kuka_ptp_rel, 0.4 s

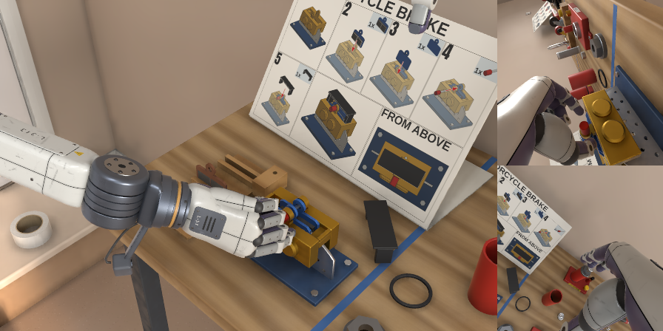R joints 107 21 -72 81 -110 97 -125, 622 -66 1319, 0 0 -100, 100 0 0, 96, tips 15 -12 123, 21 106 124, 4 106 125, -13 107 122, -28 104 102. L joints 59 52 -91 114 -7 -22 3, 564 94 964, 89 -5 -45, 6 100 0, 22, tips 15 -21 125, 15 -73 126, 6 -44 74, -10 -40 66, -22 -38 59. Torso joints 771. Camera 131 -275 1554, 55 52 -65, 68 -74 -2

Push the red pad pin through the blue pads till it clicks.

L: PTP_REL {A1 0.42, A2 -0.25, A3 -0.12, A4 -0.49, A5 0.44, A6 0.25, A7 -0.13}
L: GRIP(13.2)
L: SET_thumb({thumb_x 0.0, thumb_y -5.4, thumb_z -1.4})
L: SET_index({index_x 0.1, index_y 7.0, index_z -1.3})
L: SET_ring({ring_x 1.1, ring_y 0.0, ring_z 0.0})
L: SET_little({little_x 0.7, little_y -1.0, little_z -0.5})
